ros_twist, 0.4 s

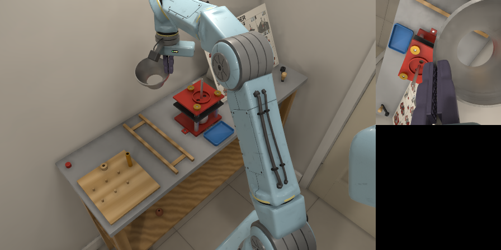R 595 -133 1145, -9 11 -99, 78 63 0, 2. Base. Camera 19 331 1705, 49 -46 -74, -69 -73 0

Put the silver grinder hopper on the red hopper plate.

twist: {linear: {x: -0.046, y: -0.220, z: -0.007}, angular: {x: 0.17, y: 0.13, z: 0.12}}
gripper: {position: 0.000}
cmd_vel: {linear: {x: 0.000, y: 0.000}, angular: {z: 0.000}}
